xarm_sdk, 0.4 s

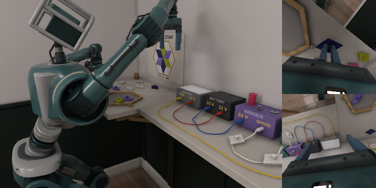R 488 -110 298, 0 0 -100, 0 100 0, 110. L 280 339 69, 0 0 -100, -34 94 0, 12. Base. Camera -94 -894 373, 46 84 -29, 87 -49 -3
right.set_servo_cartesian([488.3, -109.8, 298.1, -180.0, 0.0, 180.0])
right.set_gripper_position(850)
left.set_servo_cartesian([280.1, 339.1, 68.7, 180.0, 0.0, -160.3])
left.set_gripper_position(96)
base.move(0.0, 0.0, 0.0)

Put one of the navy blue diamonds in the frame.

right.set_servo_cartesian([488.2, -109.7, 298.1, -180.0, 0.0, 180.0])
left.set_servo_cartesian([283.7, 286.3, 75.9, 180.0, -0.1, -145.6])
left.set_gripper_position(67)
base.move(-0.2, -0.1, 0.0)
